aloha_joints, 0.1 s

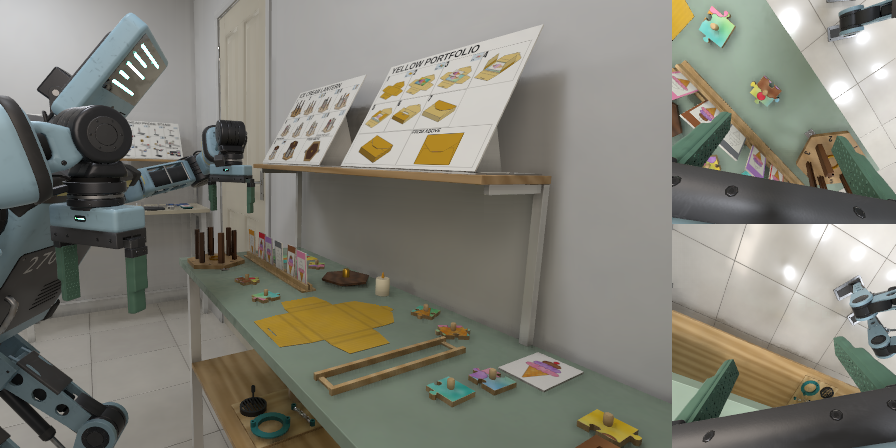R joints 137 75 -82 125 -74 105 -17, 393 -351 172, 0 1 -100, -93 36 0, 104. L joints 139 61 -76 118 110 -109 -49, 421 287 218, 0 0 -100, -93 36 0, 110. Torso joints 305. Base. Camera 679 -875 355, 4 99 -15, 100 -3 3
[2.418, 1.057, -1.333, 2.065, 1.916, -1.908, -0.853, 1.00, 2.400, 1.314, -1.429, 2.181, -1.291, 1.835, -0.288, 0.95, 0.305, 0.000, 0.000, 0.000]

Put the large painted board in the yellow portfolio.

[2.393, 1.121, -1.301, 2.068, 1.907, -1.943, -1.297, 1.00, 2.384, 1.382, -1.453, 2.148, -1.338, 1.833, -0.024, 0.95, 0.306, 0.000, 0.000, 0.000]
